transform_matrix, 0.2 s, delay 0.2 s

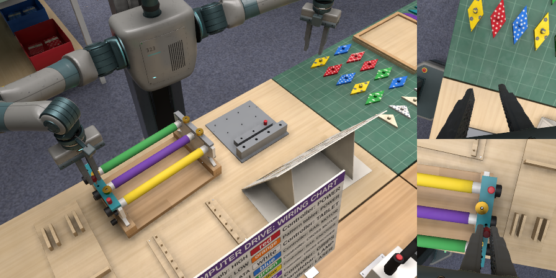R 523 -423 1056, 0 0 -100, 15 -99 0, 12. L 397 498 1060, 0 0 -100, 87 50 0, 45. Base. Camera 1224 -378 1902, -58 28 -76, 49 87 -6
right matrix: 0.989 0.151 0.000 0.523 0.151 -0.989 -0.004 -0.423 -0.001 0.004 -1.000 1.056; gripper: 0.012
left matrix: -0.497 0.868 -0.003 0.397 0.868 0.497 0.000 0.498 0.001 -0.003 -1.000 1.060; gripper: 0.045
base: 0.000 0.000 0.000

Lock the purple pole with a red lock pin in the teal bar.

right matrix: 0.989 0.151 0.000 0.522 0.151 -0.989 -0.004 -0.423 0.000 0.004 -1.000 1.048; gripper: 0.000
left matrix: -0.497 0.868 -0.003 0.397 0.868 0.497 -0.001 0.498 0.000 -0.003 -1.000 1.060
